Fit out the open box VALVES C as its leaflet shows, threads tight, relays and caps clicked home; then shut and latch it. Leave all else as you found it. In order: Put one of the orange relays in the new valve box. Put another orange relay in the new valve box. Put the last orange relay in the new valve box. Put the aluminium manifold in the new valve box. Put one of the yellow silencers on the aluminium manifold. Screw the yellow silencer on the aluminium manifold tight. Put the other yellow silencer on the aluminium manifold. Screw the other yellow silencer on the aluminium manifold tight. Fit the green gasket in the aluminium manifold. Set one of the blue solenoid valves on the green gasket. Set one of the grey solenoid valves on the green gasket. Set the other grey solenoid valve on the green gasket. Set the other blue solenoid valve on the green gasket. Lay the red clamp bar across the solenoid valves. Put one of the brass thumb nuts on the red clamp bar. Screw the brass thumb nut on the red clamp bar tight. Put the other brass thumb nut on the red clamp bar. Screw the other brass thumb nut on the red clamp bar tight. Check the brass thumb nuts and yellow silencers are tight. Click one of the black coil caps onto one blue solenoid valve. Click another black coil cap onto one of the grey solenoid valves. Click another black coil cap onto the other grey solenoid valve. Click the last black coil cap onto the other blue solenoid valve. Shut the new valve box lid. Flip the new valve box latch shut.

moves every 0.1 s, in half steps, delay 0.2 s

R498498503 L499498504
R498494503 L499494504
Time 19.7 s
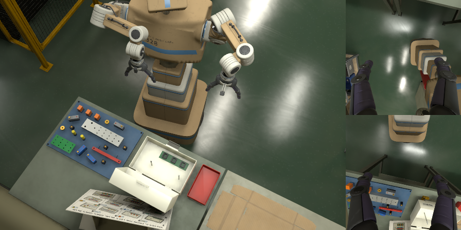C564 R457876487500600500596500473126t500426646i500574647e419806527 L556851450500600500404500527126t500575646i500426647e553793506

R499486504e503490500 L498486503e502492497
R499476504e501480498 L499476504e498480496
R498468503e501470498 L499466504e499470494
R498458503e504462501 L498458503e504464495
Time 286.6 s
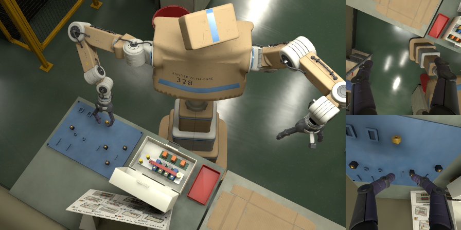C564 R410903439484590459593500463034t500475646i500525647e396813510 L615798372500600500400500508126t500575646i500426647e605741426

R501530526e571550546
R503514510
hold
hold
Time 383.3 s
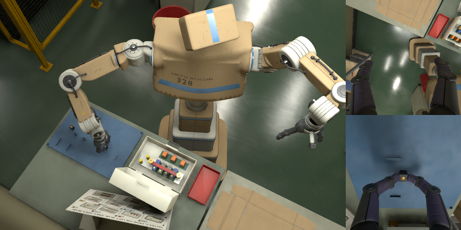C564 R410921411500600500549500587012t500485645i500514646e392813447 L615798372500600500400500508126t500575646i500426647e604741426

R580424460
R592424454t500517492i500473486
R596428452
R600438450e559466415
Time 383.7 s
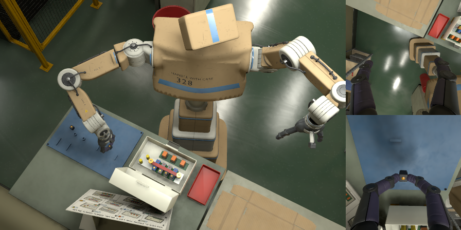C564 R420907406500600499549501587012t500485645i500514646e394808443 L615798372500600500400500508126t500575646i500426647e604741426

R604450448
R609466445e586472409
R609482445501498498500e598478416
R611490443
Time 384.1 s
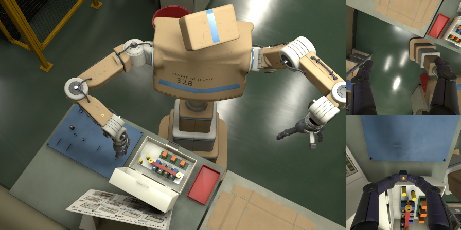C564 R442894394500600500549500587012t500485645i500514646e405801425 L615798372500600500400500508126t500575646i500426647e604741426

R611496446
R608500446
R596502452
R568508466
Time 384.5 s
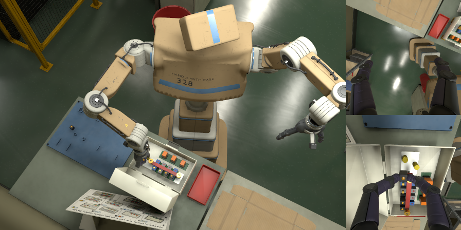C564 R466892381500600501548499588012t500485645i500514646e427799409 L615798372500600500400500508126t500575646i500426647e605741426

R534516485
R511512496
R502502501
hold
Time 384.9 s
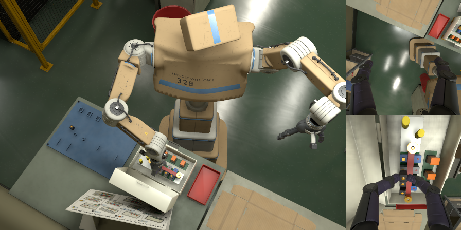C564 R482894374500600501548499588012t500485645i500514646e443802403 L616798372500600500400500508126t500575646i500426647e604741427

hold
hold
hold
R495498504
hold
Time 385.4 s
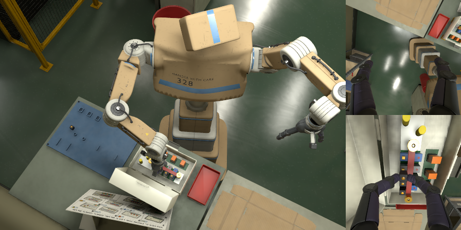C564 R482895373500600500548500588012t500485645i500514646e443802403 L615798372500600500400500508126t500575646i500426647e605741427

R495498504
R498498503
hold
hold
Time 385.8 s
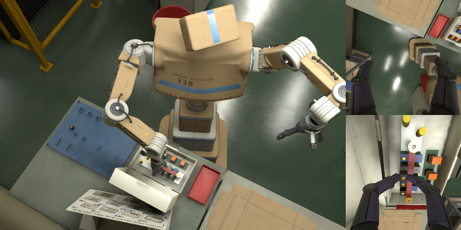C564 R482895373501600500548500588012t500485645i500514646e443802403 L615798372500600500400500508126t500575646i500426647e605741427

R500498503499500504500
R504502505495500514500e533494492
R508504506493502520500e554486491
R508504506493502522500e562490491
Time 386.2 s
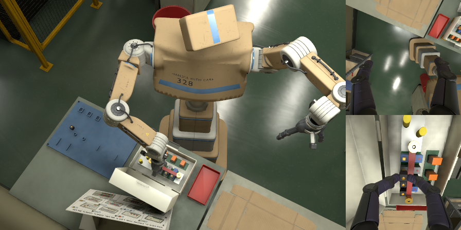C564 R482895373498600499548502588012t500485645i500514646e444802403 L615798372500600500400500508126t500575646i500426647e605741427

R509504504495500524500e568496493
R508506506495500524500e572496497
R506506505493500522500e570498500
R506506505494500521500e569508505
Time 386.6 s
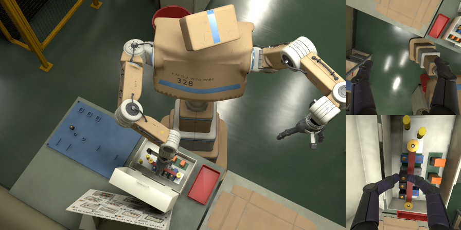C564 R484897374481598495547513587012t500485645i500514646e456800401 L616798372500600500400500508126t500575646i500426647e604741426

R505508506493500522500
R505506506494500525500
R504504505494500521500
R498502506
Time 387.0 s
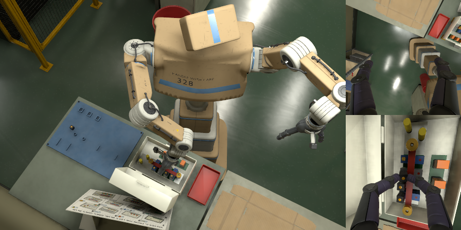C564 R485899374465593490544525586012t500485645i500514646e471801402 L616798372500600500400500508126t500575646i500426647e604741426

R492500507
R491498506
R489498502502500491500
R487498498507500478500
